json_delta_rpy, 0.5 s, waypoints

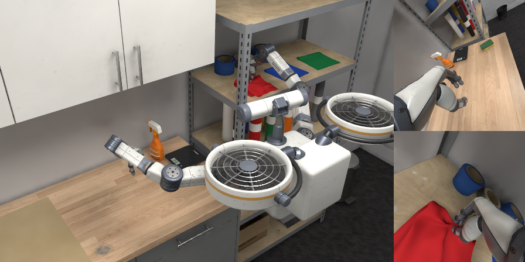R 578 -324 1312, 1 0 -100, 100 -2 1, 1, tips 16 28 123, 24 44 124, 7 44 124, -10 40 59, -21 39 53. L 399 458 1183, 0 -1 -100, -50 87 -1, 31, tips 15 -24 124, 24 -70 125, 6 -70 125, -10 -41 66, -21 -39 59. Camera -921 1076 2326, 68 -48 -55, -58 -81 0

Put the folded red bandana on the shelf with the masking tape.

{"right": {"position": {"x": 10.1, "y": 0.0, "z": 28.6}, "rotation": {"roll": 0.0, "pitch": 0.1, "yaw": 0.0}, "grip": 0.00, "thumb": {"thumb_x": 0.9, "thumb_y": 20.9, "thumb_z": -6.0}, "index": {"index_x": -3.8, "index_y": -8.4, "index_z": -4.4}, "middle": {"middle_x": -2.1, "middle_y": -7.9, "middle_z": -4.1}, "ring": {"ring_x": -1.0, "ring_y": 1.5, "ring_z": -3.0}, "little": {"little_x": 0.0, "little_y": 1.1, "little_z": -1.4}}, "left": {"position": {"x": 0.1, "y": 0.1, "z": -0.1}, "grip": 0.32, "thumb": {"thumb_x": 0.3, "thumb_y": 0.5, "thumb_z": -0.4}, "index": {"index_x": 0.0, "index_y": 0.4, "index_z": -0.7}, "middle": {"middle_x": 0.0, "middle_y": -0.1, "middle_z": 0.0}, "little": {"little_x": 0.3, "little_y": 0.0, "little_z": 0.1}}}
